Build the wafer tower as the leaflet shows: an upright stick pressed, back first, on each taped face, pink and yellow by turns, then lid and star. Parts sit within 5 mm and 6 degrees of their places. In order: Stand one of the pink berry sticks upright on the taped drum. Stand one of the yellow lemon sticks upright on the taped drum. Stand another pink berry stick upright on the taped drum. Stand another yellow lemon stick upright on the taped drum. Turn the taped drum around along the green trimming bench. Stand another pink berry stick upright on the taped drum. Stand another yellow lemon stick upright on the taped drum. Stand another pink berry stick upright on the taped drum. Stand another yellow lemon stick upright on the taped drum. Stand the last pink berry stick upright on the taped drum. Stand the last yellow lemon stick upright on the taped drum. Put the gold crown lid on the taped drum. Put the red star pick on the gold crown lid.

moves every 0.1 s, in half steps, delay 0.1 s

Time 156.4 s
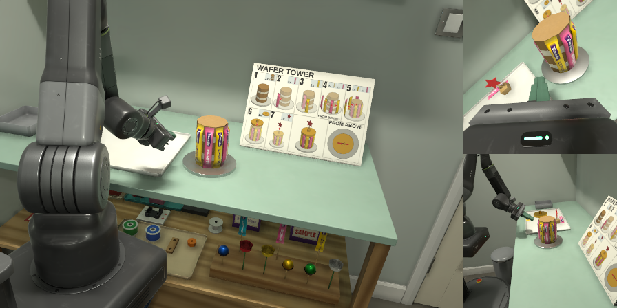C528 R467616485536552577567543440000e437492425

R459490532500498538500
R462492534498498536500
R462494538498498536500
R460494542494498536500
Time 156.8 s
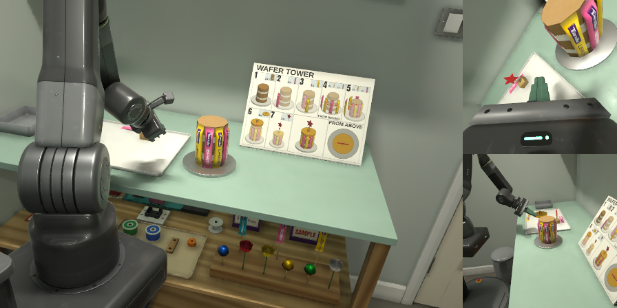C528 R459614492519560578553560440000e438489419

R460492544492498534500
R458490546490500535500
R456490548486502535500
R458492550484502533500
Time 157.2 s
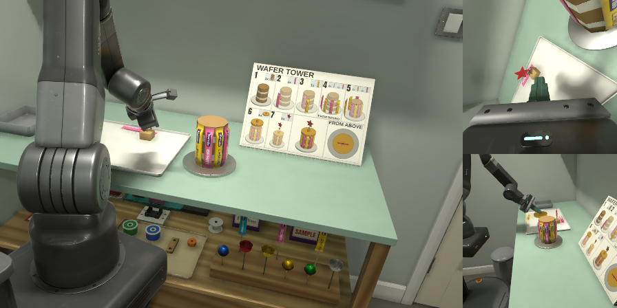C528 R449613502502569573535568435000e439489419

R460494550479502529500
R458496552475504527500
R456500552475506525500
R456500552473508521500
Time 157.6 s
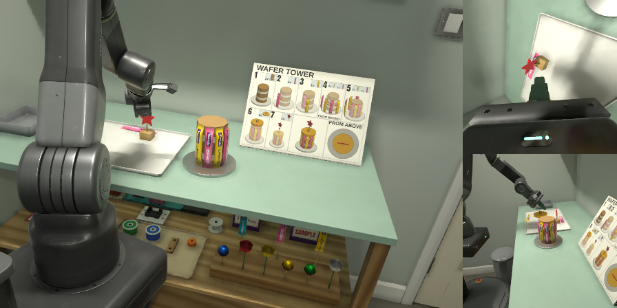C528 R440612514487579560519562424000e438492424

R456500552471508517500
R459502556469510514500
R461506558468512510500
R465508558468514506500
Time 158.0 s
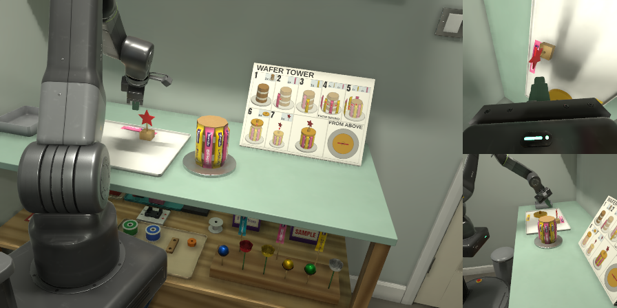C528 R431613527481589542506544410000e435499435

R467510554470516501500
R468516550470518497500
R472520547472520493500
R478526543474520491500
